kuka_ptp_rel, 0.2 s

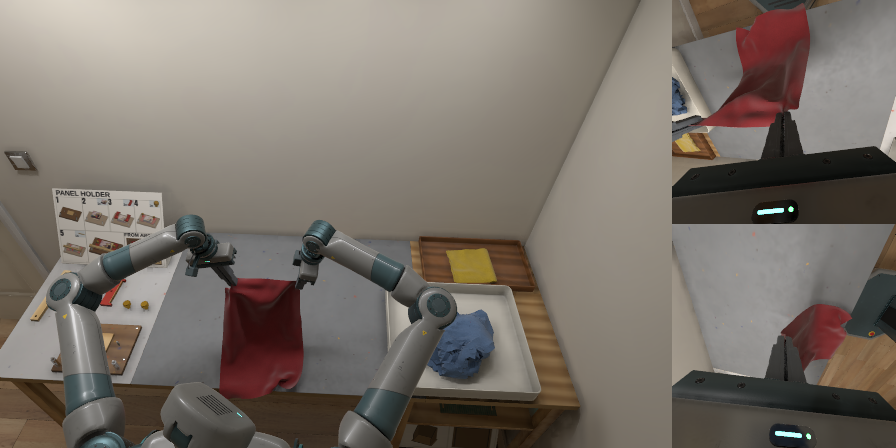R joints 103 35 -81 100 -78 88 -22, 617 -100 281, 13 25 -96, -99 1 -13, 2. L joints 99 34 -75 101 -81 92 -110, 616 108 281, 14 -24 -96, 1 97 -24, 3. Torso joints 635. Base. Camera -195 -236 1349, 71 3 -70, 5 -100 2

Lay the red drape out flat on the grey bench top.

R: PTP_REL {A1 -0.70, A2 -1.11, A3 -1.60, A4 -2.92, A5 -1.34, A6 -1.05, A7 -2.49}
R: GRIP(0.0)
L: PTP_REL {A1 -1.21, A2 -1.20, A3 -0.94, A4 -2.90, A5 -1.87, A6 -0.63, A7 -2.23}
L: GRIP(4.9)
